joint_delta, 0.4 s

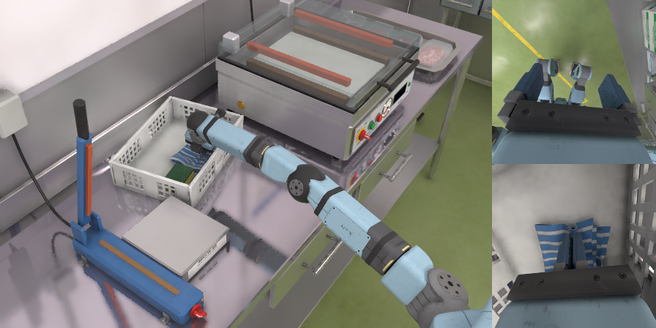R joints -67 126 2 19 139 -71 79, 529 -1003 883, -8 -42 -91, -83 53 -17, 3. L joints 89 9 -65 86 87 -115 76, 575 -14 961, 0 0 -100, 0 -100 0, 94. Torso joints 52. Camera 609 420 2071, -11 -74 -66, -99 15 1

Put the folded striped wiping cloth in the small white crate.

R517497495516495503515497
